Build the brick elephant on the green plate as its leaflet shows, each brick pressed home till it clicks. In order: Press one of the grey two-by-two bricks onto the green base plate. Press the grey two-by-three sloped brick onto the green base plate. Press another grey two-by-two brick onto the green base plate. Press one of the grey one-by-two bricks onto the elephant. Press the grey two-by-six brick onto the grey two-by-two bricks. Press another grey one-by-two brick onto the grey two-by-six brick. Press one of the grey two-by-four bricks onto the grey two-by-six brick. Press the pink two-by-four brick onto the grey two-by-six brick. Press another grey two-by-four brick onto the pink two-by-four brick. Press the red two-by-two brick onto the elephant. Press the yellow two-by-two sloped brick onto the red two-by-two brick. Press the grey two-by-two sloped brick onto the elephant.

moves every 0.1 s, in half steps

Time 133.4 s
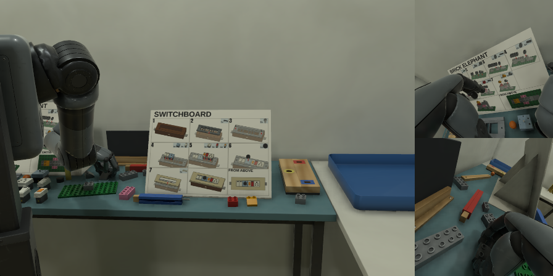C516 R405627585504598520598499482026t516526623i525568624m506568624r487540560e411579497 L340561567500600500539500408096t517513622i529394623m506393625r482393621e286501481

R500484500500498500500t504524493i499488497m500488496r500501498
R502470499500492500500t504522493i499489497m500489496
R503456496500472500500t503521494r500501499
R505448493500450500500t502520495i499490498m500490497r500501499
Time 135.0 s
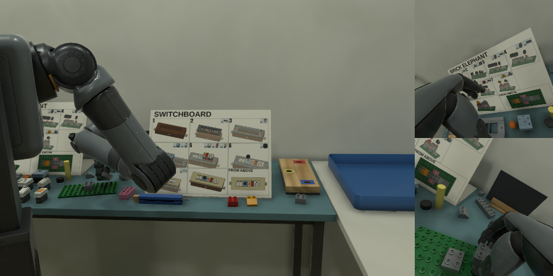C516 R408618557481598500501500600026t517526623i526569625m506568624r486543556e471578460 L340561566500600500539500408096t517513622i529394623m506393625r482393621e286501481

R504528487499474503500
R503522496501488502500
R500512500500494500500
hold
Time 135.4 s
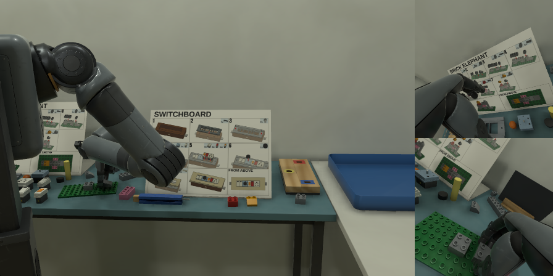C516 R408623555481598498487500599026t517526623i526569625m506568624r486543556e475575459 L340561567500600500539500408096t517513622i529394623m506393625r482393621e286501481

hold
hold
R501502502
R501506502500494500500
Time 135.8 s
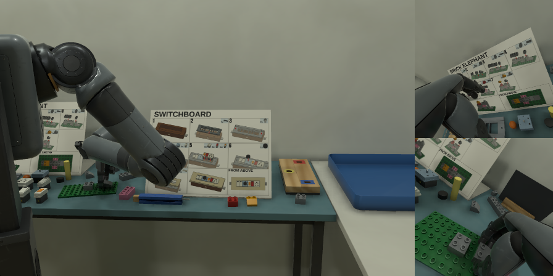C516 R408623555481598497487500599026t517526623i526569625m506568624r486543556e475575460 L340561567500600500539500408096t517513622i529394623m506393625r482393621e286501481

R501506502500492500500
R501506502
R501506502
R502506504
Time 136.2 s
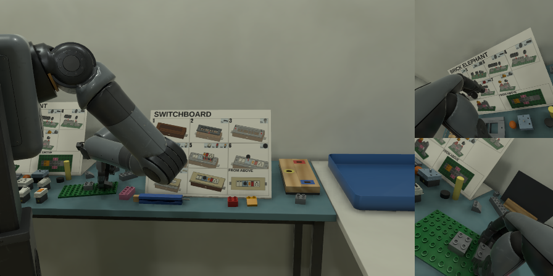C516 R408624555481598497484500599026t517526623i525569625m506568624r486543556e476574460 L340561566500600500539500408096t517513622i529394623m506393625r482393621e286501481

R500508504
R498508501t502519494i499490497
R498508496
R499508494t502521494
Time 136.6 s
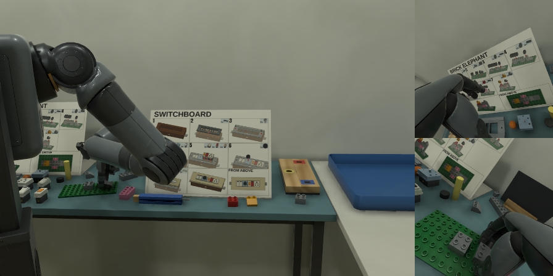C516 R408624556481598497484500599026t517525623i525568624m506568624r486543556e475574461 L340561566500600500539500408096t517513622i529394623m506393625r482393621e286501481

R502510495t504531489i499485496m500486495
R504508495t505537484i498481494m500482493
R505510497t505539483i498479493m500481492
R503510501m500480492
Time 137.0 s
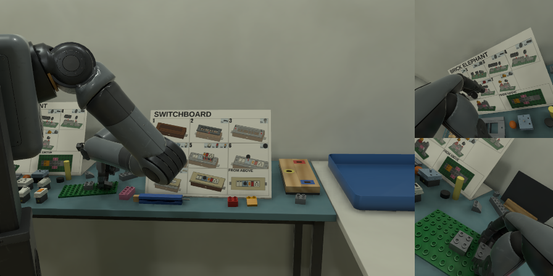C516 R408624555481598498483499599025t517526623i525568624m506568624r486543556e476574460 L340561566500600500539500408096t517513622i529394623m506393625r482393621e286501481

R502514499
R501516497
R503520496
R503524496
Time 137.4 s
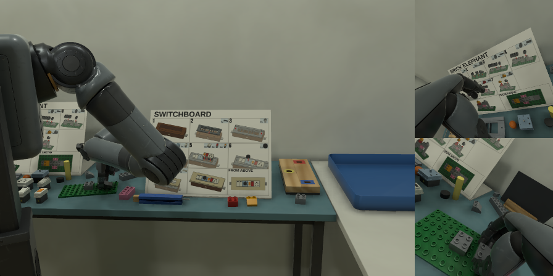C516 R408625555481598498483498599025t517526623i525568624m506567623r486543556e475575460 L340561566500600500539500408096t517513622i529394623m506393625r482393621e286501481

R502526495
R504530494
R504534494496500500500
R504538494
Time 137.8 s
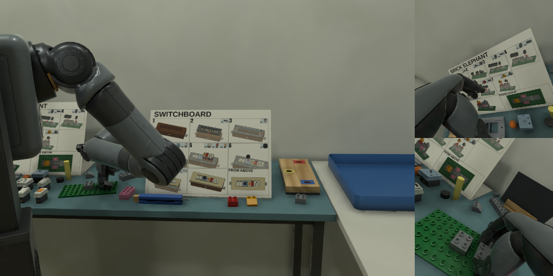C516 R408625555481598499483498599025t517526623i525568624m506567623r486543556e475575460 L340560566500600500539500408096t517513622i529394623m506393625r482393621e286501481

R503542492
R502504504498500501500
R502502504496500500500
hold
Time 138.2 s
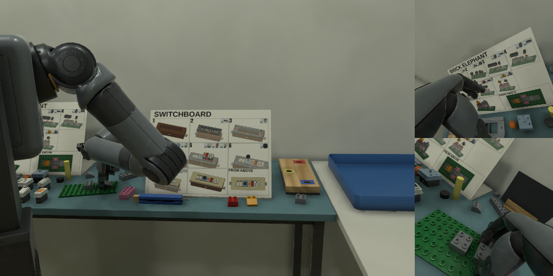C516 R408625556481598498483499599025t517526623i525568624m506567623r486543556e475575460 L340561567500600500539500408096t517513622i529394623m506393625r482393621e286501481

R501504497
hold
hold
hold
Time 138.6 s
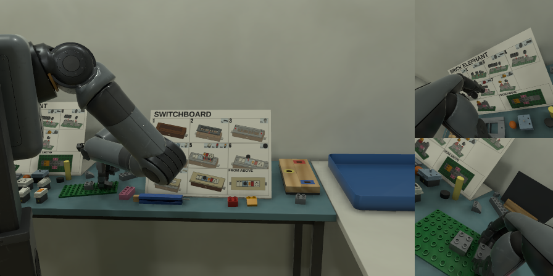C516 R408625556481598498483499599025t516526623i525568624m506567623r486543556e475575460 L340561566500600500539500408096t517513622i529394623m506393625r482393621e286501481

R501498497
R500494500
hold
R500496500498500501500
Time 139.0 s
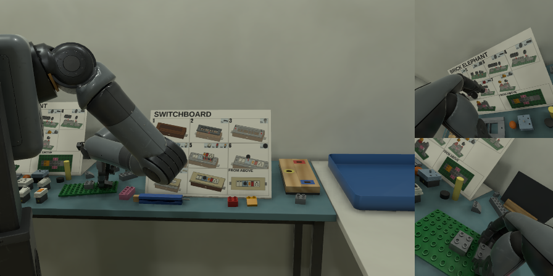C516 R408624556481598497483499599025t516526623i525568624m506567624r486543556e476574460 L340561567500600500539500408096t517513622i529394623m506393625r482393621e286501481

hold
hold
hold
R500496500501500506500
R503494501502500512500
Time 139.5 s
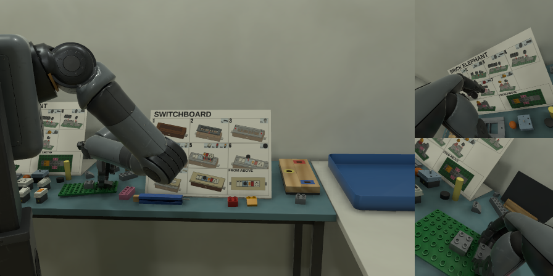C516 R408624556480598497483500599025t516526623i525568624m506567624r486543556e476574460 L340561567500600500539500408096t517513622i529394623m506393625r482393621e286501481

R503498501503500510500
R500504500
R501506502
hold
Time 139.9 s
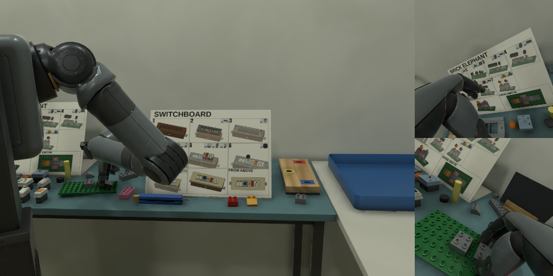C516 R408624556475597498483497599025t516526623i525568624m506567624r486543556e476574459 L340561567500600500539500408096t517513622i529394623m506393625r482393621e286501481

R502502499
R503504496
R502504495
R497502495t506540482
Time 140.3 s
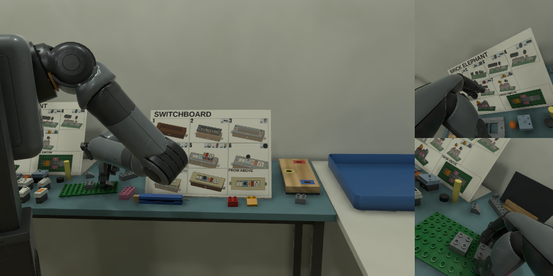C516 R409624556475597498483497599025t516526623i525568624m506567624r486543556e476574458 L340561567500600500539500408096t517513622i529394623m506393625r482393621e286501481

R496500500
R496500505
R499502503
R503504501
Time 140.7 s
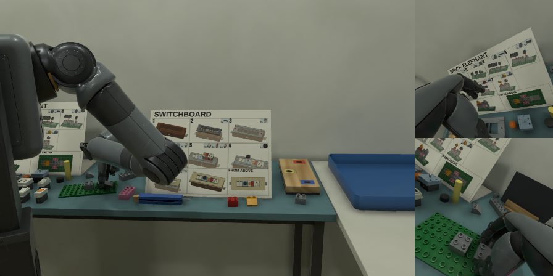C516 R408624556475597498483497599025t516526623i525568624m506567624r486543556e476574459 L340561567500600500539500408096t517513622i529394623m506393625r482393621e286501481

R504508498
R503512496
R503516496
R504518495
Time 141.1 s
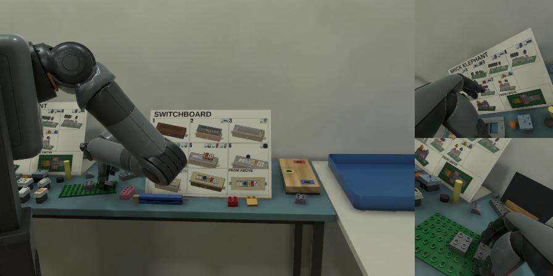C516 R408624556475597499483496598025t516526623i525568624m506567624r486543556e476574458 L340561566500600500539500408096t517513622i529394623m506393625r482393621e286501481

R504522494
R504526494
R504530494
R505532493
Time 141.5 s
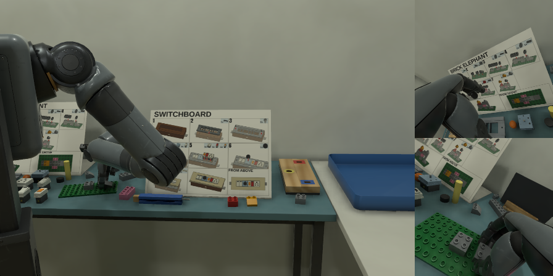C516 R408625556475597500483495598025t516526623i525568624m506567623r486543556e476574458 L340560566500600500539500408096t517513622i529394623m506393625r482393621e286501481

R504536491
R504540491
R502502504498500501500
hold
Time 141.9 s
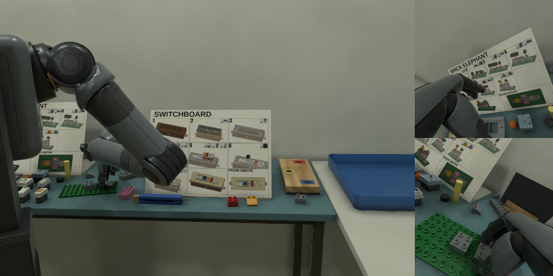C516 R408624556475597500483496598025t516526623i525568624m506568624r486543556e476574458 L340561566500600500539500408096t517513622i529394623m506393625r482393621e286501481

hold
R500504500
hold
R499504498500500500500
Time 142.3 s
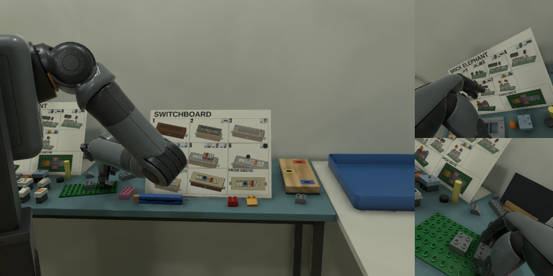C516 R408624556474597500483495598025t516526623i525568624m506568624r486543556e476574458 L340561566500600500539500408096t517513622i529394623m506393625r482393621e286501481

Rt504534487i499482495m500483494
R500502500t502515496i499493498m500493498
R500500500t500499500i500501500m500500501
Ri500501500m500501500
R499498498t500499500i500502500m500502500
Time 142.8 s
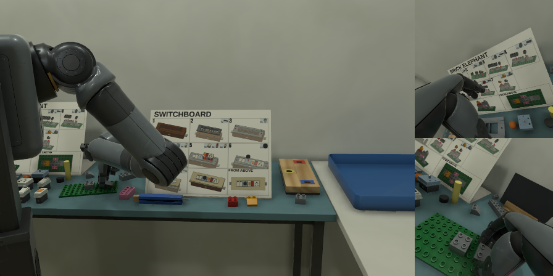C516 R408624556474597500483495598029t516524623i526570625m506568624r486543556e476574458 L340561567500600500539500408096t517513622i529394623m506393625r482393621e286501481

R499494498501500488500t500499500i500502500m500503500
R496486500502500474500t500496500i500504500m500505500r500500501
R493480499503500467500t501491500i501507500m500508500r500499505
R495476498503500467500t501501500i500498500m500500501r500498510
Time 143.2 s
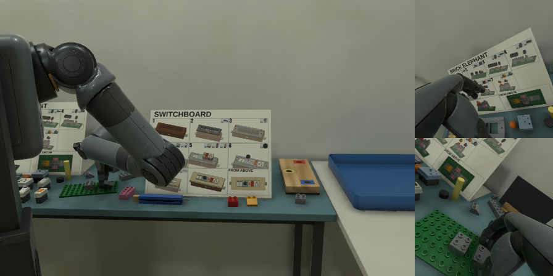C516 R408623556487599501482496598035t516521623i526573625m506573624r486543557e474576461 L340561567500600500539500408096t517513622i529394623m506393625r482393621e286501481

R504482503502500479500t500506500i500495500m500496501
R517490507t500506500m500496500r500499505
R525496510499500498500t500505500i500495500m500495500
R525500510t500504500i500495500m500495500
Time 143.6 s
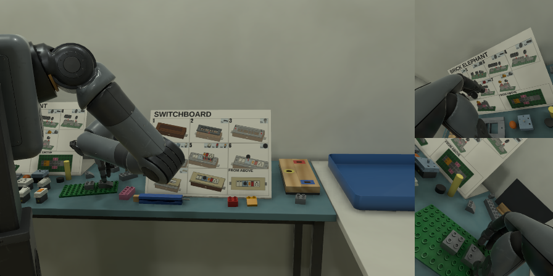C516 R411619557500600502482498598029t517525623i526569625m506571624r487540566e475575464 L340561567500600500539500408096t517513622i529394623m506393625r482393621e286501481

R514504506i500495500m500495500
R505506502t500503500i499495500m500495500
R500506500t500503500i500495500m500495500
R500502500t500503500i499495500m500495500
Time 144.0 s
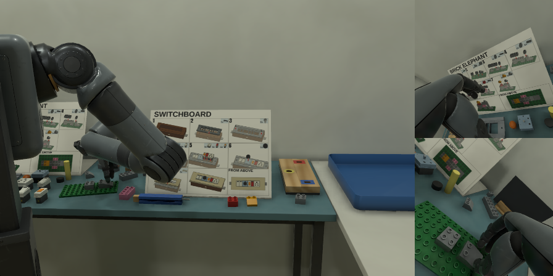C516 R413620558500600502482498598018t517528623i525563625m506564625r487540566e475574463 L340561567500600500539500408096t517513622i529394623m506393625r482393621e286501481

Rt500504500i499494500m500495500
Rt500504500i499494500m500495500
Rt500504500i499494500m500495500
R502510499t500504500i499494500m500495500
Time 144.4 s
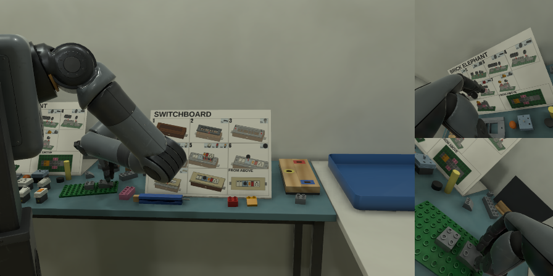C516 R413620558500600502482498598007t517533623i524556625m506558625r487540566e475574463 L340561567500600500539500408096t517513622i529394623m506393625r482393621e286501481

R501526497t500504500m500495500
R502534495t500504500m500495500
R502532490t500504500
Rt500505500
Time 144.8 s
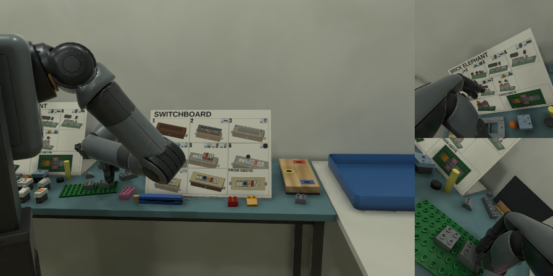C516 R414622559499600505482495598000t517538624i524552625m506552625r487540566e475575462 L340560566500600500539500408096t517513622i529394623m506393625r482393621e286501481

R501534488t500505500
Rt501508498i500495498m500496498
R501536493t503520492i499489495m500490495r500500498
R500536491t504525488i499485493m500488493r500500497
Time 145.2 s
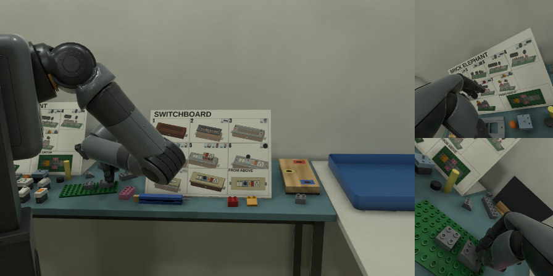C516 R414622559499600505482494598000t517541624i524552625m506550624r487540566e475575462 L340561566500600500539500408096t517513622i529394623m506393625r482393621e286501481

R497536486t505530483i499482491m500486491r500500497
R498536483t505532481i498481490m500486490r500500497 L500502504
R502536481t506534479i498478489m500484490r500500497
R503538485m500485490r500500497
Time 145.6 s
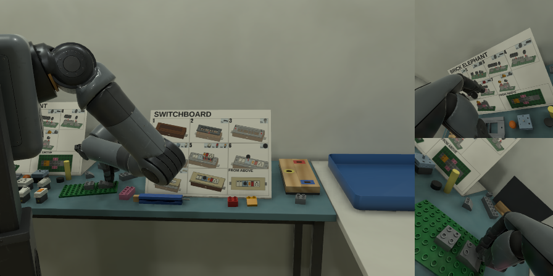C516 R414622558498600506483494598000t516546621i524552625m506547623r487540562e475575461 L340561566500600500539500408096t517513622i529394623m506393625r482393621e286501481

R506536490r500500497
R505536493t506530482i498479490m500486491r500500497
R502536495t506529483i498480490m500487491r500501498
R499536494t505528484m500487492
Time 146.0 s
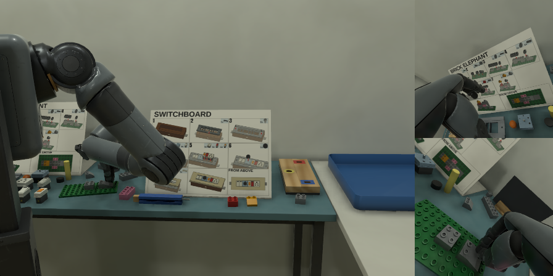C516 R414622558498600505482494598000t516546622i524551625m506547623r487541558e475575461 L340560566500600500539500408096t517513622i529394623m506393625r482393621e286501481

R498536492494500496500t506529483r500501499
Rr500501499
Rr500501499
hold
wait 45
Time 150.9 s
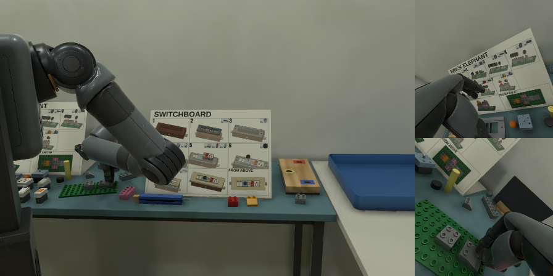C516 R414622558499600505482494598000t516545622i524551625m506547623r486542557e475575462 L340560566500600500539500408096t517513622i529394623m506393625r482393621e286501481

R501516497t505527485i499483492m500489493r500500501
R500498500t503514493i500493497m500498497r500499503
R499494503t501494500i501507500m500510500r500499505
R499490503t500485502i501509499m500516502r500499505
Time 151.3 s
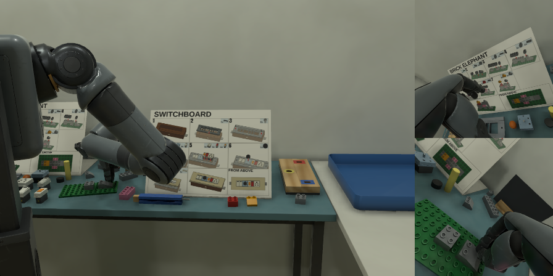C516 R414621558500600503482497598000t517545621i524553625m506549623r487542559e475575463 L340561567500600500539500408096t517513622i529394623m506393625r482393621e286501481

Rt500485502i501510500r500500506
R499492498t500489502r500499505
R499480498500502500500
R502464495500506500500t500498500i500502500m500502500
